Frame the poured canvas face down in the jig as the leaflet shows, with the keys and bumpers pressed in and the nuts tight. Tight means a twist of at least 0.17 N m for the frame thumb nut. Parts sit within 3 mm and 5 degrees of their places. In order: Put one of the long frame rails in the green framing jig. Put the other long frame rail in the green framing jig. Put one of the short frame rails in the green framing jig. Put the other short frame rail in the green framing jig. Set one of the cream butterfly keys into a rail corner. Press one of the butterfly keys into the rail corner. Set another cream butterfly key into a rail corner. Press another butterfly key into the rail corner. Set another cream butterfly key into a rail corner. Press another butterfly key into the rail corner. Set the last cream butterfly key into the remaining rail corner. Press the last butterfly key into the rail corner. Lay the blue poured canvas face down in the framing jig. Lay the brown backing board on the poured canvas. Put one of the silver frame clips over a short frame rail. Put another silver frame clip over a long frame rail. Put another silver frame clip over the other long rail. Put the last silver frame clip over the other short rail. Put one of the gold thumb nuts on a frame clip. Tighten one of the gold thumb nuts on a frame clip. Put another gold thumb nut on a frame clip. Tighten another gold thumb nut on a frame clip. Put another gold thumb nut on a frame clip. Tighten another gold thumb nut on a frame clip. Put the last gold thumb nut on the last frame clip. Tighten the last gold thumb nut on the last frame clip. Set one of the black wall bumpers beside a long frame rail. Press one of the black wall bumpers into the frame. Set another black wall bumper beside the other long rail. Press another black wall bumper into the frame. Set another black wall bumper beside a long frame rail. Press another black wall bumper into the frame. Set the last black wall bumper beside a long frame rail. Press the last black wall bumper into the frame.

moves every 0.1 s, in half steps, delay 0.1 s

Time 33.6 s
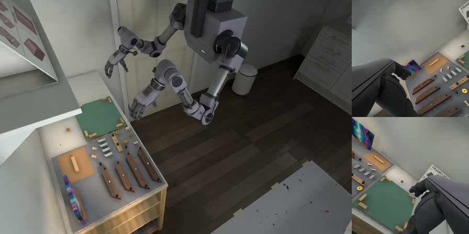C547 R424707527500600500415500447096t515488623i526605624m505606625r484606622l460602603e474706599 L474682428500600500585500553096t515512623i526395624m505394625r484394622l460398603e545696440

hold
B501501503
B503503509
B506505519
B509508529
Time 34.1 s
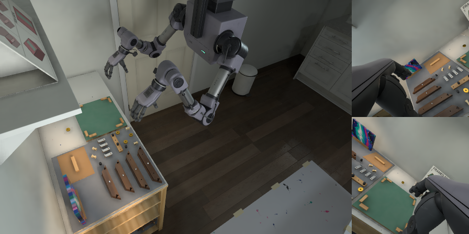C547 R424707524500600500416500445096t515488623i526605624m505606625r484606622l460602603e473706598 L476682425500600500584500555096t515512623i526395624m505394625r484394622l460398603e546696439

B512511538
B515515546
B517517554
B519518560
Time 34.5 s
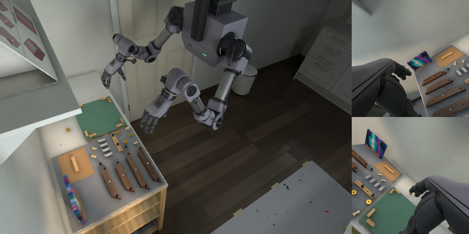C547 R425707500500600500424500436096t515488623i526605624m505606625r484606622l460602603e466706582 L489682409500600500576500564096t515512623i526395624m505394625r484394622l460398603e555696432

B521520567
B522522571
B523524575
B524525579
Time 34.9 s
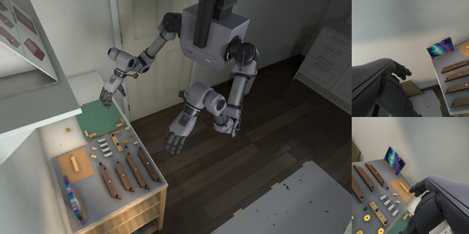C547 R433707462500600500438500421096t515488623i526605624m505606625r484606622l460602603e457706551 L515682385499600500562500579096t515512623i526395624m505394625r484394622l460398603e575696421

B524525580
B524525580
B524525580
B524525580
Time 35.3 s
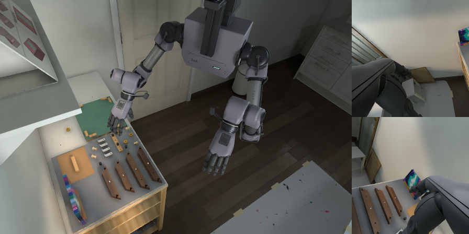C547 R454707420500600500459500409096t515488623i526605624m505606625r484606622l460602603e455706512 L551682365499600500541500591096t515512623i526395624m505394625r484394622l460398603e600696415

B524524578
B522523572
B521521569
B519519563
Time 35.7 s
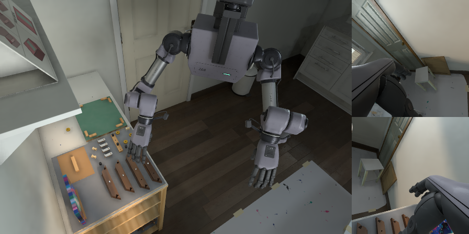C547 R482707385500600500481500402096t515488623i526605624m505606625r484606622l460602603e463706475 L589682354499600500519500598096t515512623i526395624m505394625r484394622l460398603e626696414

B517517556
B515515549
B513512541
B510509532
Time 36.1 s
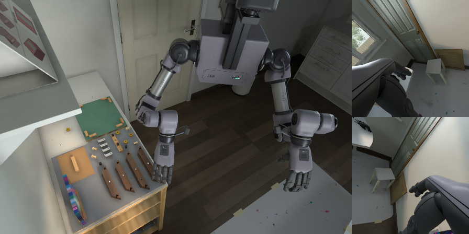C547 R506707366500600500497500400096t515488623i526605624m505606625r484606622l460602603e473706450 L617682352499600500503500600096t515512623i526395624m505394625r484394622l460398603e645696417

B507506521
B504504512
hold
hold
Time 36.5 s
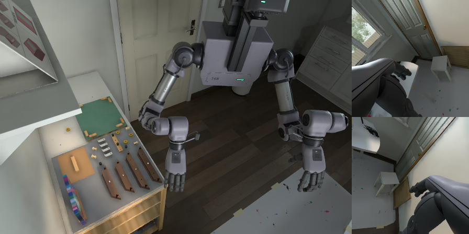C547 R516707359500600500503500400096t515488623i526605624m505606625r484606622l460602603e479706440 L627682353500600500497500600096t515512623i526395624m505394625r484394622l460398603e652696420

hold
hold
hold
R500498500 L500498500
R500486500e500486500 L500486500e500486500
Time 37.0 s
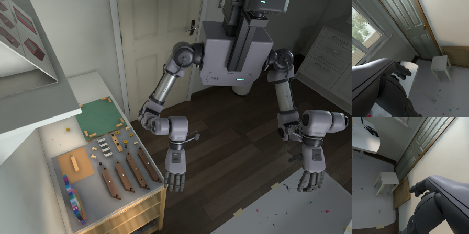C547 R515707360500600500503500400096t515488623i526605624m505606625r484606622l460602603e479706440 L626682353500600500497500600096t515512623i526395624m505394625r484394622l460398603e652696420

R500472500e500472500 L500474500e500472500
R500468500e500468502 L500468500e500468502
R500482500e500478502 L500480500e500480502
hold
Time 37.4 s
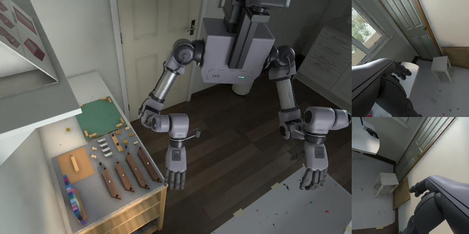C547 R515702360500600500503500400096t515488623i526605624m505606625r484606622l460602603e479701440 L626677353500600500497500600096t515512623i526395624m505394625r484394622l460398603e652692420

R500500500
hold
hold
hold
hold
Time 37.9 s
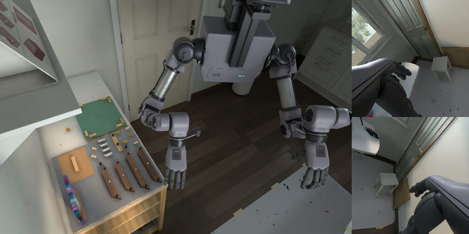C547 R515702360500600500503500400096t515488623i526605624m505606625r484606622l460602603e479700440 L626676353500600500497500600096t515512623i526395624m505394625r484394622l460398603e652691420

R502500500500502498500
R504502500500502496500
R508504499499504492500
R512506499501508488500
R514506501500510484500
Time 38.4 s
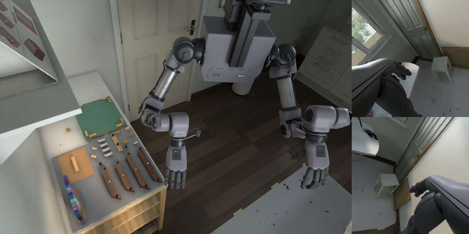C547 R516702360504600499501499400096t515488623i526605624m505606625r484606622l460602603e479700440 L626676353500600500497500600096t515512623i526395624m505394625r484394622l460398603e652691420

R518508500500512478500
R520508500500514476500
R524508500501516472500
R528508499503520468500
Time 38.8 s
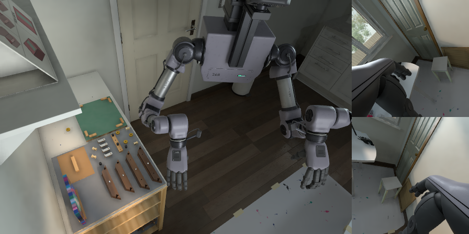C547 R521704359518598499492500400096t515488623i526605624m505606625r484606622l460602603e479701443 L626676353500600500497500600096t515512623i526395624m505394625r484394622l460398603e652691420

R528508499504522463500
R530508499504524459500
R530506499506528455500
R532506501509530451500
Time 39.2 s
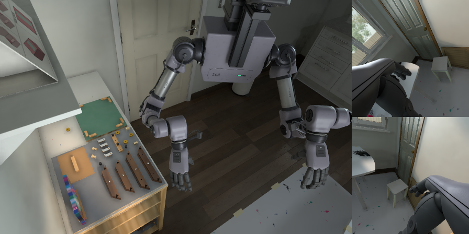C547 R528705359543590496477507403096t515488623i526605624m505606625r484606622l460602603e479702446 L626676353500600500497500600096t515512623i526395624m505394625r484394622l460398603e652691420

R532502499511532447500
R528500499515534444500
R526498499518536440500
R524496500520538436500
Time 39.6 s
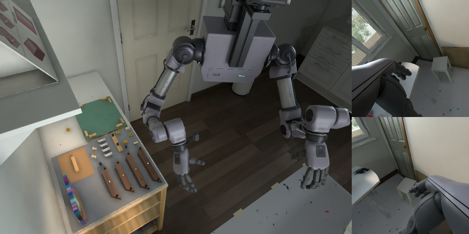C547 R536705359573567489461528412096t515488623i526605624m505606625r484606622l460602603e480704451 L627676353500600500497500600096t515512623i526395624m505394625r484394622l460398603e652691420

R522492500523540429500
R516488498527542425500
R512482499530542419500
R506474499535542406500
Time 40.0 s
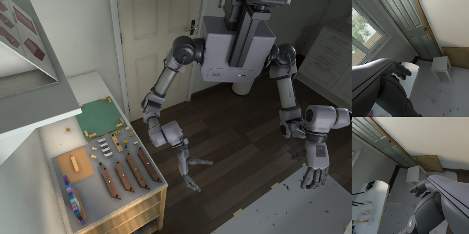C547 R541701358592527472461563433096t515488623i526605624m505606625r484606622l460602603e480706458 L626676353500600500497500600096t515512623i526395624m505394625r484394622l460398603e652691420

R498460498538542394500
R483444496539540386500
R467436495536536382500
R449436493533532384500
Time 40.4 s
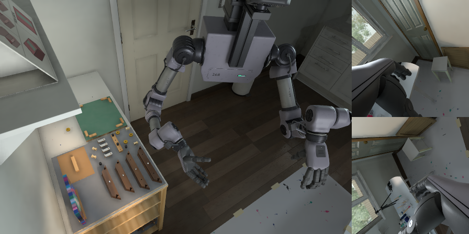C547 R540690356577470444507592462096t515488623i526605624m505606625r484606622l460602603e482707467 L627676353500600500497500600096t515512623i526395624m505394625r484394622l460398603e652691420

R433446491527528393500
R418458488526528395500
R406476487528528395500
R402502488530528400500
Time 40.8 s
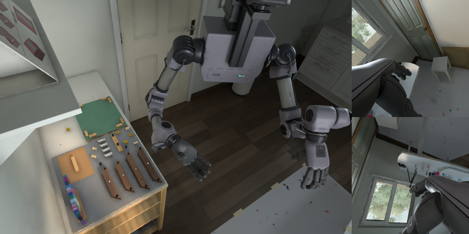C547 R524677353522443420571565473096t515488623i526605624m505606625r484606622l460602603e485708474 L626676353500600500497500600096t515512623i526395624m505394625r484394622l460398603e652691420

R399530490534530402500
R399556494538530402500
R407580499541530403500
R416602506543532405500
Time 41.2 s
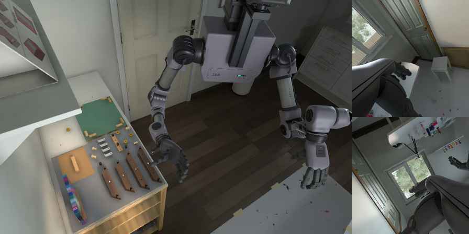C547 R500684350470471409593510466096t515488623i526605624m505606625r484606622l460602603e487708481 L627676353500600500497500600096t515512623i526395624m505394625r484394622l460398603e652691420

R433620515546530413500
R448632523548528421500
R461634530550526433500
R474636537555520446500
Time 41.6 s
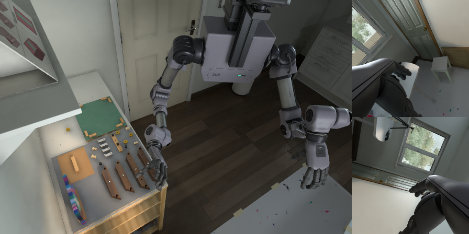C547 R484711353450529418575468443096t515488623i526605624m505606625r484606622l460602603e490708486 L626676353500600500497500600096t515512623i526395624m505394625r484394622l460398603e652691420

R486630544558512462500
R491620549560502476500
R495606553559490488500
R498592557558478498500
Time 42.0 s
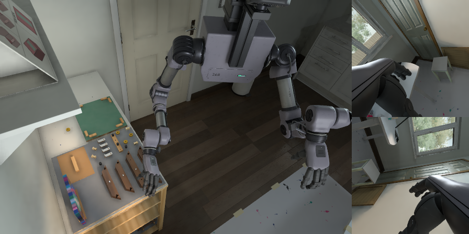C547 R480742364459573446560476423096t515488623i526605624m505606625r484606622l460602603e488707488 L627676353500600500497500600096t515512623i526395624m505394625r484394622l460398603e652691420

R498574559557468502500
R498556560553458505500
R498540560547450505500
R498526562543444504500
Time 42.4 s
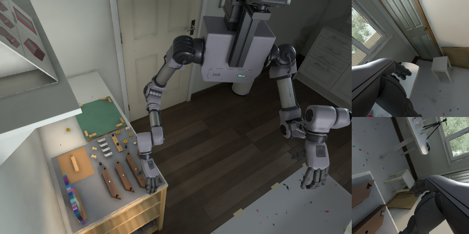C547 R480760378467590472576508435096t515488623i526605624m505606625r484606622l460602603e479704485 L626676353500600500497500600096t515512623i526395624m505394625r484394622l460398603e652691420

R496514563538440500500
R496502559532442497500
R495492555527444493500
R495486551525446489500
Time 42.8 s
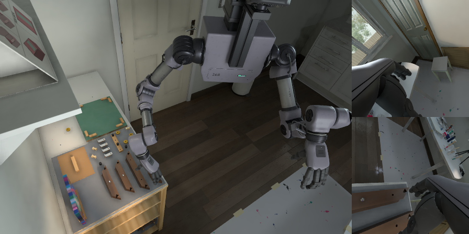C547 R480764392475596485595522478096t515488623i526605624m505606625r484606622l460602603e469700481 L626676353500600500497500600096t515512623i526395624m505394625r484394622l460398603e652691420

R492482545521448488500
R492480541519452486500
R494478537515458486500
R493476533513462487500
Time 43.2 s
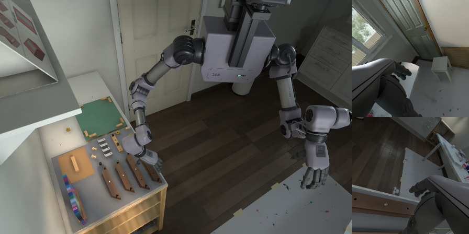C547 R479761403487599494597514519096t515488623i526605624m505606625r484606622l460602603e462695477 L626676353500600500497500600096t515512623i526395624m505394625r484394622l460398603e652691420

R493478529511466487500
R494480523509472487500
R496482517507478489500
R495486513505482491500
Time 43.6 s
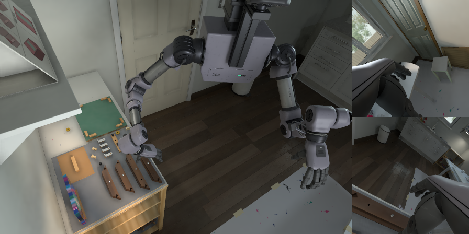C547 R479756410498600500590502544096t515488623i526605624m505606625r484606622l460602603e457691475 L626676353500600500497500600096t515512623i526395624m505394625r484394622l460398603e652691420

R497490508503488494500
R499494506502494498500
hold
R500500500
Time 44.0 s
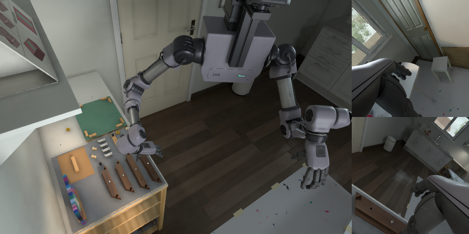C547 R478753413503600502585497553096t515488623i526605624m505606625r484606622l460602603e456690474 L626676353500600500497500600096t515512623i526395624m505394625r484394622l460398603e652691420

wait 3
Rr500499500
Rr502482501l501495503
Rr504452490l507468506
Rr505439461l512441488
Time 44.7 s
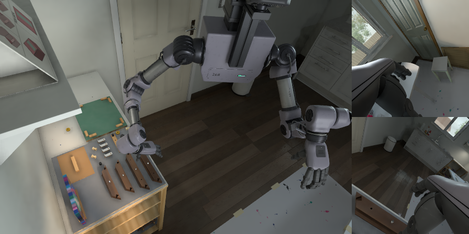C547 R478753413502600502585497553096t515488623i526605624m505606625r485593623l461598605e456690474 L626676353500600500497500600096t515512623i526395624m505394625r484394622l460398603e652691420

Rr503459450l511446461
Rr501485463l505473453
Rr500498482
Rr500500492l500500491
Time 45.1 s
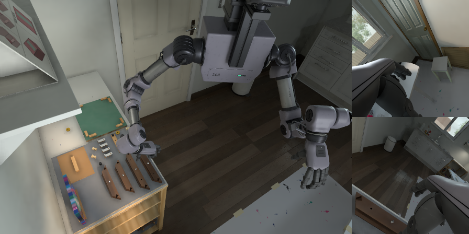C547 R478753413502600502585497553096t515488623i526605624m505606625r489540572l473537565e456690474 L626676353500600500497500600096t515512623i526395624m505394625r484394622l460398603e652691420

Rt500501500i500499500m500499500l500500497
R500512502t500505501i500496501m500495500
R498528502500500498500t500508501i499493501m500492500
R500552502t500509501i499491501m500490500
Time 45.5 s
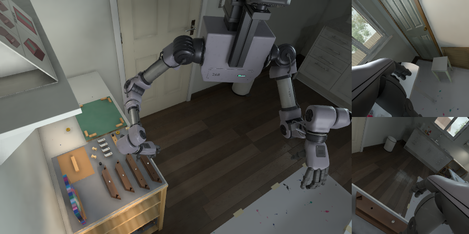C547 R478755413503600502585496553096t515491624i526602625m505603625r489540566l473537560e457691474 L626676353500600500497500600096t515512623i526395624m505394625r484394622l460398603e652691420

R498566502t500510500i499490500m500490500
R500560502500498500500t500510500i499490500m500489500
R500540500t500510500i499490500m500489500
R500520498i499490500m500489500
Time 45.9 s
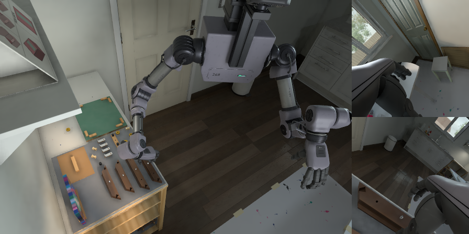C547 R478767413504600502584495553070t515504624i524589626m505589625r489540566l473537560e465698472 L627676353500600500497500600096t515512623i526395624m505394625r484394622l460398603e652691420

R500506500t500506500i500497500m500495500
Rt500504500i500497500m500497500
Rt499500500i500500499m500499500
Rt500506500i500496500m500496500r500500499l500501499
R500502500t500502500i500499500m500499500r500499500l500501500
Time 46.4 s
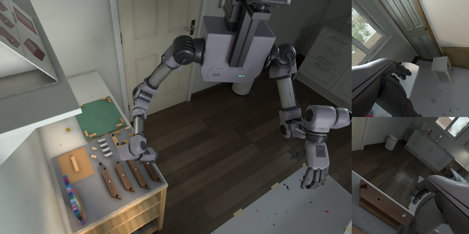C547 R478769413504600502584496554056t515511624i524582625m505581625r489540566l473537560e467699472 L626676353500600500497500600096t515512623i526395624m505394625r484394622l460398603e652691420

R502512500t500505500i500497500m500497500r500500499
R502524500t500499500i500501500m500501500r500500501
R502534500500500502500t500499500i500501500
R500536500i500501500
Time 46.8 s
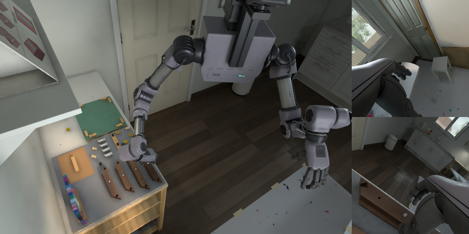C547 R478772413504600502584496553049t515515624i523579625m505579625r489540566l473538560e469700471 L627676353500600500497500600096t515512623i526395624m505394625r484394622l460398603e652691420

R500526500
R500514498
hold
hold
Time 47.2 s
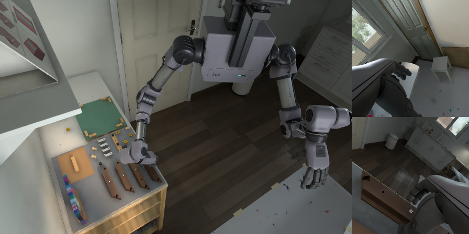C547 R478777413503600502584496554052t515513624i524580625m505580625r489540567l473538560e473703469 L626676353500600500497500600096t515512623i526395624m505394625r484394622l460398603e652691420

Rt500501500i500499500m500499500
Rt500504500i500496500m500496500
Rt500505500i500495500m500495500
Rt500505500i500495500m500495500
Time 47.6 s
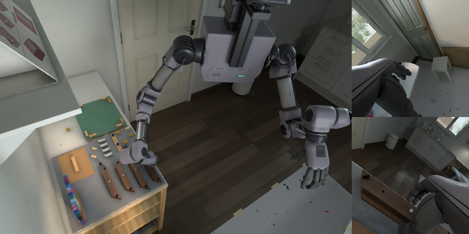C547 R478777413503600502584496554047t515515624i523578625m505578625r489540567l473538560e473703469 L626676353500600500497500600096t515512623i526395624m505394625r484394622l460398603e652691420

Rt500504500i500495500m500495500
Rt500504500i500495500m500495500
Rt500504500i500495500m500495500
Rt500504500i500495500m500495500
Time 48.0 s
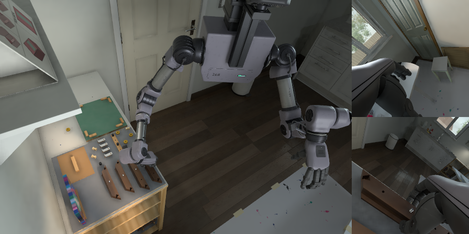C547 R478777413503600502584497554036t515521624i523572625m505571625r489540567l473538560e473703469 L627676353500600500497500600096t515512623i526395624m505394625r484394622l460398603e652691420

Rt500504500i500495500m500495500
Rt500505500i500495500m500495500
Rt500503499i500498499m500498499
Rt501518495i499492497m500492496r500500498l500500498
Rt503532488i499485495m500486493r500500497
Rt504538484i498481494m500482492r500500497l500500497
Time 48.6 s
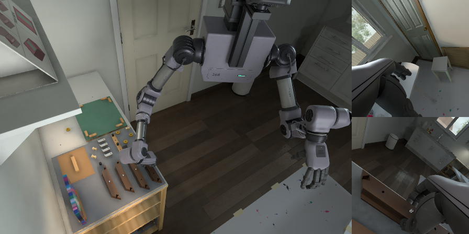C547 R478777413503600502584497554029t515523625i522567625m505567625r489540566l473538559e473703469 L627676353500600500497500600096t515512623i526395624m505394625r484394622l460398603e652691420

Rr500500497
Ri498480493m500481492r500500497l500500498
Rr500500497l500500498
R500496500r500500497l500500498
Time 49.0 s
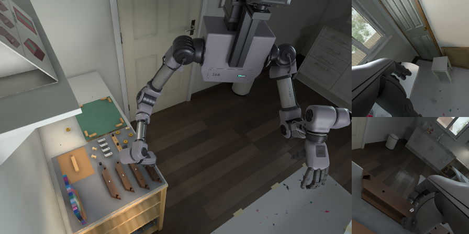C547 R478778413503600502584496554026t515526624i522567625m505567625r489540562l473538556e473703469 L627676353500600500497500600096t515512623i526395624m505394625r484394622l460398603e652691420

R500492500
R498482500t505536485r500501497l500501498
R498468498
R498452498
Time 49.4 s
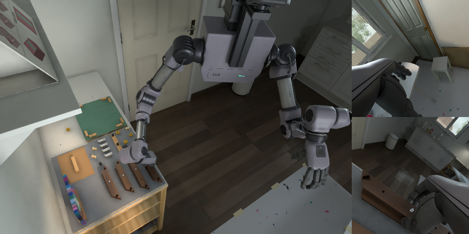C547 R478776413503600502584497554026t515526624i522567625m505567625r489540558l473538554e472702470 L627676353500600500497500600096t515512623i526395624m505394625r484394622l460398603e652691420

R500442500r500501499l500501498
R498450502
R498464500
R498480500r500501499
